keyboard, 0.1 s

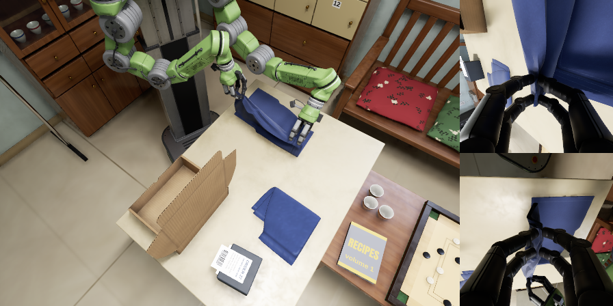R 14 824 783, 27 96 -1, 56 -14 82, 1, tips 18 -3 146, 18 15 146, -18 10 146, -18 -7 146. L 251 904 600, -36 79 -50, 47 61 64, 0, tips 18 6 146, 18 -10 146, -18 -8 147, -18 9 146. Base. Camera 995, -2 86 51, 100 2 0

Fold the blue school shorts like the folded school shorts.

R> r2 s1 x1 L> a1 r1
